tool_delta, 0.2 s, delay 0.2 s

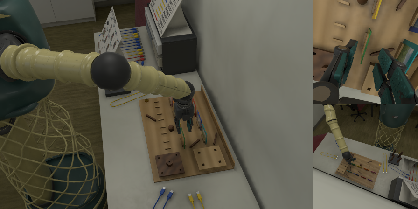R 77 1114 990, 0 100 0, 99 0 17, 40. Base. Camera 2068, -3 70 72, 100 5 0

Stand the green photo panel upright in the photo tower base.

R502499509500500500500 B500500500
